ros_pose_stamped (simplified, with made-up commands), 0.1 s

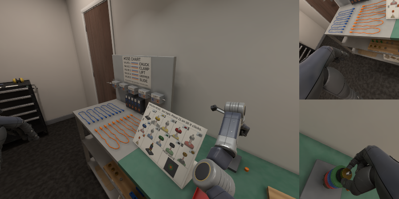R 625 -506 156, 0 0 -100, 48 -88 0, 10, tips 15 29 124, 15 64 124, 7 43 68, -10 40 61, -21 40 55. L 429 341 332, 0 0 -100, -100 0 0, 96, tips 15 12 123, 21 -106 124, 4 -106 125, -13 -107 122, -28 -104 102. Base. Camera 127 -8 594, 93 -9 -37, -9 -100 0
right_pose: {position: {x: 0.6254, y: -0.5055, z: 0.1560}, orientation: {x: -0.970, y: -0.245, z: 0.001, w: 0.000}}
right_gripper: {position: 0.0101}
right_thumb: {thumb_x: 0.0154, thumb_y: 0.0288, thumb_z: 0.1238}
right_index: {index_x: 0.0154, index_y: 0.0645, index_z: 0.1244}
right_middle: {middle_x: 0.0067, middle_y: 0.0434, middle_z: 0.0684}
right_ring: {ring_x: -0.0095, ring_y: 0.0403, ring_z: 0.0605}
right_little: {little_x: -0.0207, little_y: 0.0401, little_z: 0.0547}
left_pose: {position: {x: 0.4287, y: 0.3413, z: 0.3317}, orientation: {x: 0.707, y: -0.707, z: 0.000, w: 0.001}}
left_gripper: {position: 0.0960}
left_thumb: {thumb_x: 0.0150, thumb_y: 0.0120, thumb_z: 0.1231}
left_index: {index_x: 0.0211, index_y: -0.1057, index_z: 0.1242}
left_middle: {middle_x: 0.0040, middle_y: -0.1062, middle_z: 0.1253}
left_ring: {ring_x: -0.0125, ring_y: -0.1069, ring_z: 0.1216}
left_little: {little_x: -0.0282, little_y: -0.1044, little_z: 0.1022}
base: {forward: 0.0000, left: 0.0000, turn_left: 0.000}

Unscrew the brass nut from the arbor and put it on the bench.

right_pose: {position: {x: 0.6255, y: -0.5059, z: 0.1559}, orientation: {x: -0.963, y: -0.270, z: 0.001, w: 0.000}}
right_gripper: {position: 0.0000}
right_thumb: {thumb_x: 0.0194, thumb_y: 0.0639, thumb_z: 0.1082}
right_index: {index_x: 0.0219, index_y: 0.0308, index_z: 0.1082}
right_middle: {middle_x: 0.0066, middle_y: 0.0434, middle_z: 0.0664}
right_ring: {ring_x: -0.0096, ring_y: 0.0403, ring_z: 0.0585}
right_little: {little_x: -0.0209, little_y: 0.0402, little_z: 0.0534}
left_pose: {position: {x: 0.4287, y: 0.3412, z: 0.3317}, orientation: {x: 0.707, y: -0.707, z: 0.000, w: 0.001}}
base: {forward: 0.0001, left: 0.0000, turn_left: 0.000}
